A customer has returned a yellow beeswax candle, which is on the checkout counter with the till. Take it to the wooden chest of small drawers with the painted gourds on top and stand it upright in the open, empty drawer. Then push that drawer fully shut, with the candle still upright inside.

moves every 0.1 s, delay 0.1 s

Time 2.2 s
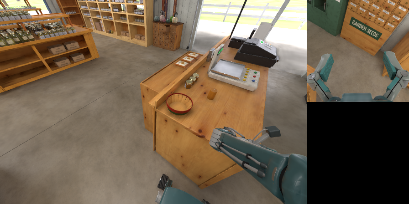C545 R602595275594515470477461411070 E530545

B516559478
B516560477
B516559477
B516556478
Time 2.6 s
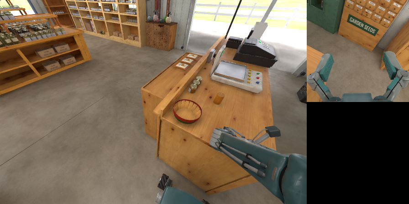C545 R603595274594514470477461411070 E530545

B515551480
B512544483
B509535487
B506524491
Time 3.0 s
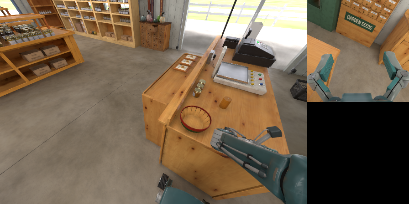C545 R604595273594514470477461411070 E530545

B503512495
hold
hold
hold
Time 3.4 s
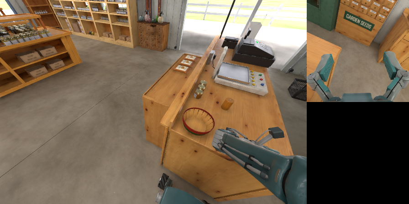C545 R604595273594515470477461411070 E530545

hold
hold
hold
hold
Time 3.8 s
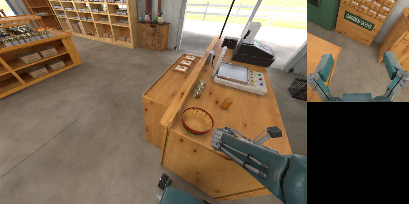C545 R603595274594514470477461411070 E530545

hold
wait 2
R501499500501500500500
R501500502503502501500
R502502506505503502500
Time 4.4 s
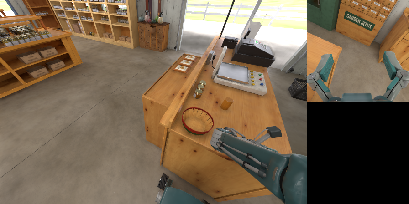C545 R603595274594516469476463410070 E530545

R504503510508504503500
R505504513511506504500
R505506516513508505500
R506508520515509505500
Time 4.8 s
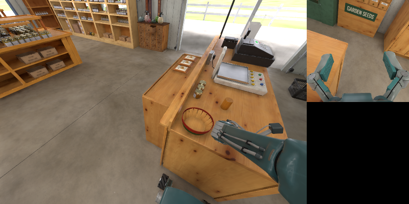C545 R605598282589528463469478408070 E530545

R506510524518510506500
R506511528520512506500
R507513532522513507500
R507515536523514507500
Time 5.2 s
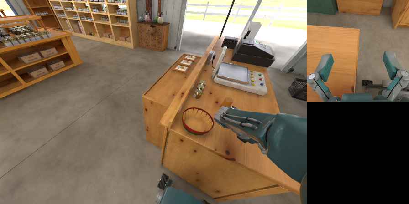C545 R608604295577548459452503412070 E530545

R507516540525516507500
R508516544526517507500
R508516546527518507500
R508517549528519507500
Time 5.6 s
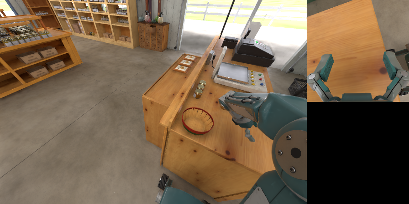C545 R611611313563568463432525431070 E530545

R509516551528520507500
R510515553528520508500
R510513553527520508500
R511511552527520508500
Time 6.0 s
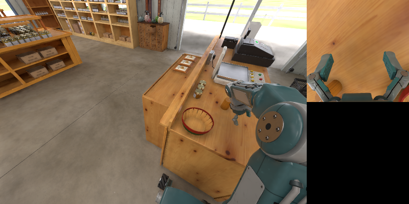C545 R615618336544587479412537469070 E530545

R512509551526520508500
R513507549524520508500
R512506546523519508500
R512504542522517508500
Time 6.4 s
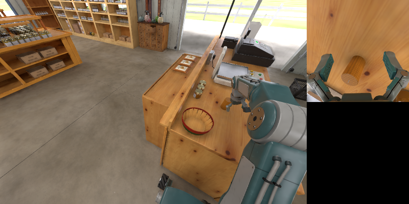C545 R620622359530595501405530510070 E530545

R513501538520516507500
R512500534518514507500
R511499529516512507500
R510498523514511506500
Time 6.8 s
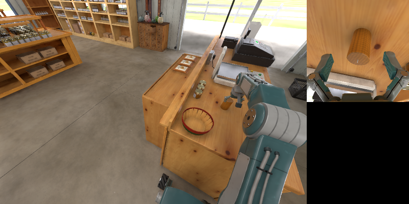C545 R626623376521595523409510540070 E530545

R508497519511509505500
R506498514509507504500
R505498509506505502500
R503498504504502501500
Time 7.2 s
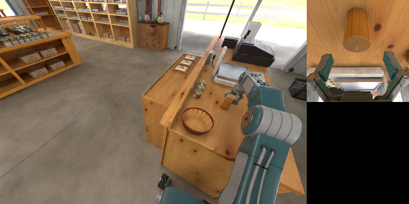C545 R628623382519593531413501549070 E530545

hold
R500497499
R500498499500500500500
hold
hold
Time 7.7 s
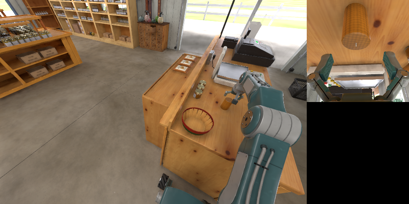C545 R628623382519593533413500549070 E530545

R503503502
R506511505
R508521508
R508527510500501500500
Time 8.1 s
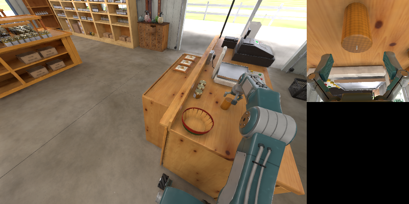C545 R631630385519593532413500549070 E530545

R507527509
R505522507
R503516505
R502512503
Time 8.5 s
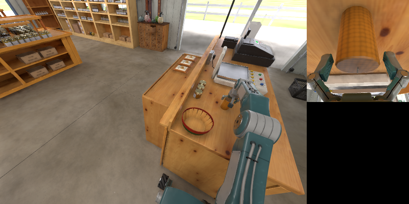C545 R633639389519593532413500550070 E530545

R501505501
R501500500
hold
R500499498500500500473
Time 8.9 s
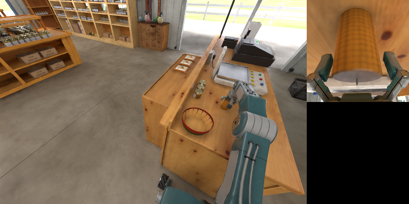C545 R633641389519593532413500550070 E530545

hold
hold
hold
hold
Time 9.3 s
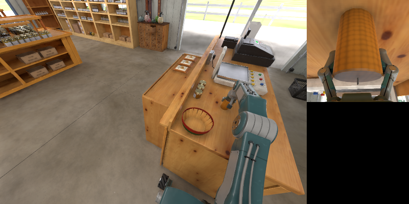C545 R633640389519593532413500550051 E530545

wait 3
R500491499
R499480498
R499465497
R498454495
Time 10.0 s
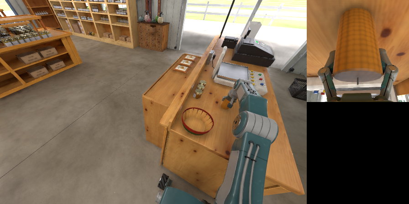C545 R633633389519593532413500550051 E530545

R496449488
R494451480500501500500
R490463469500502500500
R487475460500503501500
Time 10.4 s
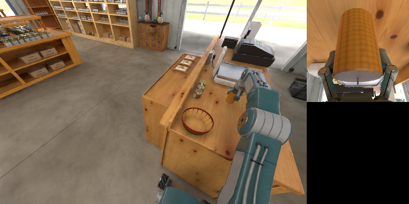C545 R631615383519593532414500551051 E530545

R485484453500503501500
R484491449500503500500
R483494448500504500500
R484495447499504500500
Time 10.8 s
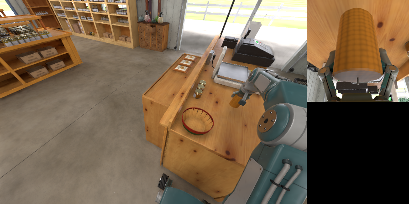C545 R624610362521592532416500555051 E530545

R484495447499504500500
R484494448499504501500
R483494448499504501500
R484495448499504500500
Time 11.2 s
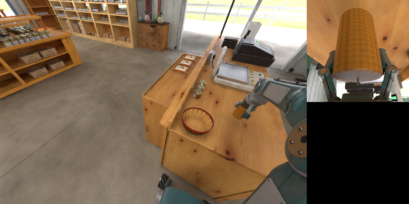C545 R617609340522593530420500560051 E530545

R484495448500504500500
R484494448500504500500
R484494448499504500500
R483494448499504501500
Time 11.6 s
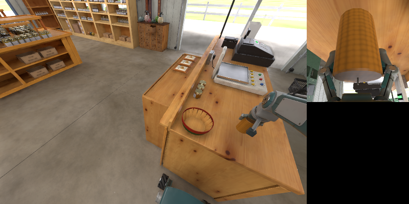C545 R608607314525592529424500565051 E530545

R484494448499504501500
R484494448500504500500
R485495451500504500500
R486495456499503500500
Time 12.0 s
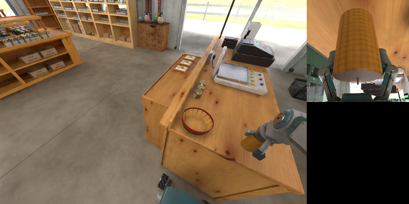C545 R602606295526592528427500569051 E530545

R490496467499502501500
R494496478499502501500
R498497489
hold
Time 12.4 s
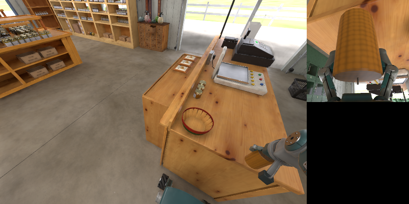C545 R598605282527593526430500571051 E530545

hold
hold
R500498499
B500501500
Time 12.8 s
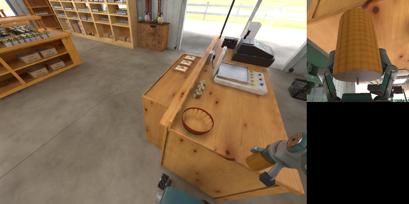C545 R598605282526593526430500571051 E530545

B500505500
B499511500
B499518500
B498525501
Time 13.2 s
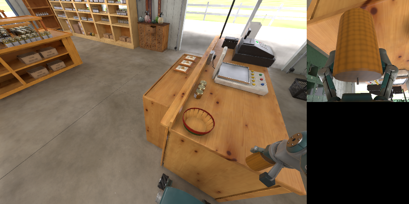C545 R597605282526593526430500571051 E530545

B498530501
B497536501
B497541501
B497546501
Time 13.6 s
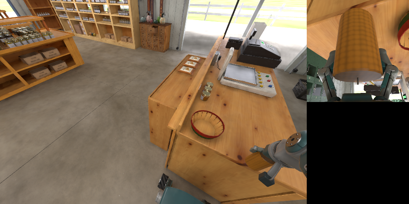C545 R597605282526593526430500571051 E530545

B496550501
B496554501
B496559501
B496563501
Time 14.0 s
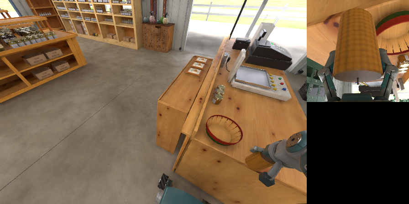C545 R597605282526593526430500571051 E530545

B495566501
B495568502
B495569502
B495570501
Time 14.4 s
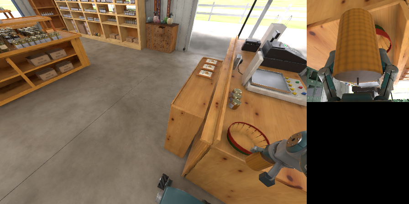C545 R598605282526593526430500571051 E530545

B494571501
B494572502
B495572502
B495571501
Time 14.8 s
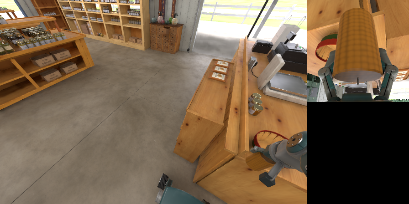C545 R598605282526593526430500571051 E530545

B495569501
B495567502
B495564502
B495560501
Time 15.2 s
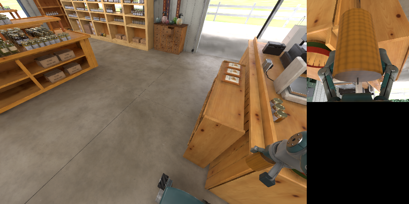C545 R598605282527593526430500571051 E530545

B496557501
B497553501
B497549501
B497544501
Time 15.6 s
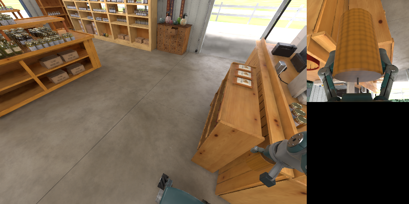C545 R598605281527593526430500571051 E530545

B497538501
B497532501
B498527500
B499521500
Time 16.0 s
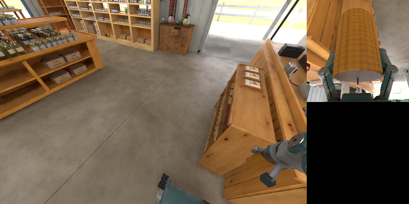C545 R598605281527593526430500571051 E530545

B499515500
B499508500
B500503500
B504505501
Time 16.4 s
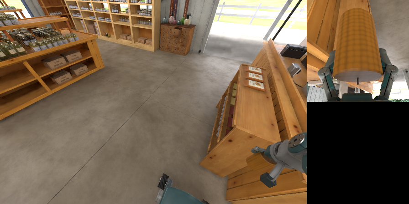C545 R599605281527593526430500571051 E530545

B509512502
B514520502
B519528503
B524534504
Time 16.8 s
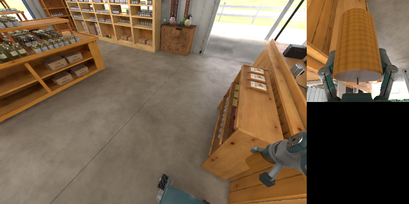C545 R597605282526593526430500571051 E530545

B528539505
B531543505
B534547506
B537550506
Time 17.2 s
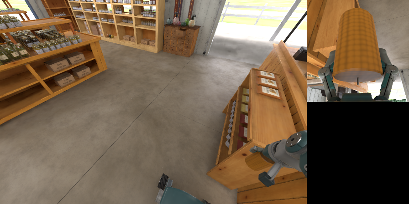C545 R597605282526593526430500571051 E530545

B539553506
B539555507
B540556507
B540556507
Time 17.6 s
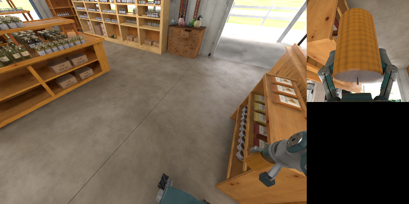C545 R598605282526593526430500571051 E530545

B539555507
B537553506
B535550506
B533546505
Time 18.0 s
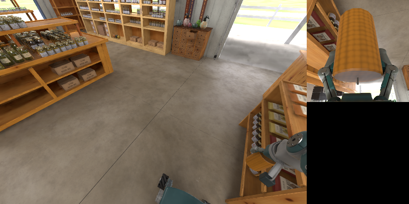C545 R598605282527593526430500571051 E530545

B530541505
B526535504
B521529504
B516523503
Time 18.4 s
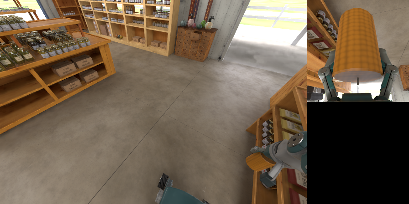C545 R598605281527593526430500571051 E530545

B512517502
B507510501
hold
B502500500
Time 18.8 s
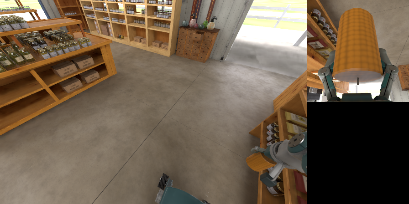C545 R599605281527593526430500571051 E530545

B505501500
B509503500
B513504500
B516505500
